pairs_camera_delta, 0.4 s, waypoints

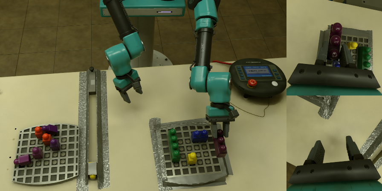R -44 -3 1270, 30 78 55, -73 56 -39, 57. L 287 142 1133, 4 99 15, -100 4 -4, 31. Camera 1168, 1 -56 -83

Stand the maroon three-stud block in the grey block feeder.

R: position x=-26 y=-7 z=+3 rotation rx=-1.3 ry=-6.6 rz=-12.8 | L: position x=-59 y=-67 z=+48 rotation rx=+2.0 ry=+15.6 rz=+22.3 grip=-31
